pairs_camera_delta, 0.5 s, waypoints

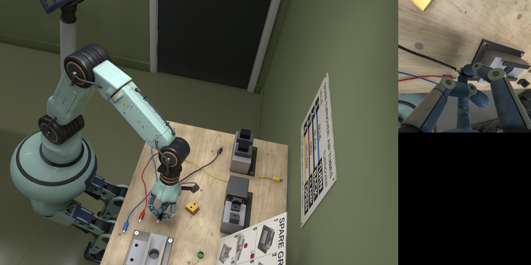R -121 266 1162, -20 82 53, -33 46 -83, 17, tips 0 28 101, 10 0 143, -11 2 144. Camera 1137, 10 -64 -76

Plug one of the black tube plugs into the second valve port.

position x=-2 y=+1 z=+1 rotation rx=+0.0 ry=-0.1 rz=+0.5 grip=-3 index index_x=-19 index_y=-2 index_z=-11 middle middle_x=+18 middle_y=-3 middle_z=-11
